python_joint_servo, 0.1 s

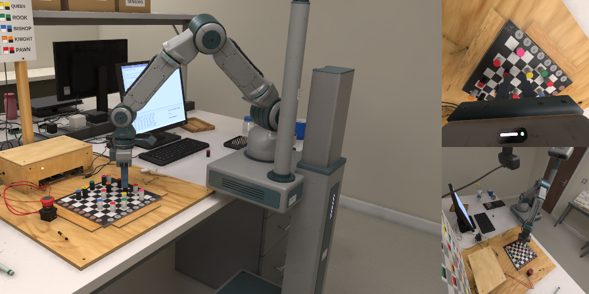R joints -72 41 -22 105 25 38 -11, 347 418 68, 0 1 -100, -72 69 1, 23. Torso joints 545. Base. Camera -580 1248 622, 53 -78 -33, -82 -57 6
arm.servo_j([-1.259, 0.723, -0.390, 1.832, 0.437, 0.664, -0.200])
arm.gripper.move(0.023)
torso.move(0.545)
base.move(0.000, 0.000, 0.000)

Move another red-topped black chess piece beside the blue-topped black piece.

arm.servo_j([-1.215, 0.723, -0.381, 1.847, 0.436, 0.648, -0.240])
